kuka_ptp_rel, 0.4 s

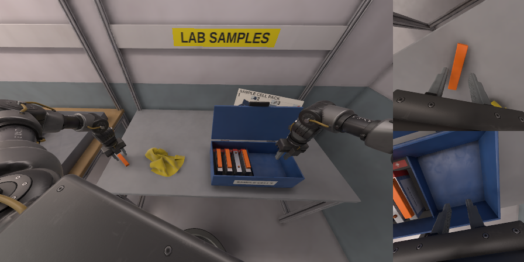R joints 91 20 -114 67 -68 10 119, 621 -240 972, 0 0 -100, 34 -94 0, 31. L joints 77 74 -122 81 -45 3 -11, 361 633 847, 0 0 -100, 94 -34 0, 42. Torso joints 856. Base. Head 22 47. Camera 124 30 1552, 63 25 -73, 37 -93 0

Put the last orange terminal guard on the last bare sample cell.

R: PTP_REL {A1 0.02, A2 0.11, A3 0.04, A4 0.21, A5 0.01, A6 -0.08, A7 0.08}
L: PTP_REL {A1 -4.53, A2 -3.06, A3 -0.22, A4 -3.81, A5 4.02, A6 0.93, A7 0.72}
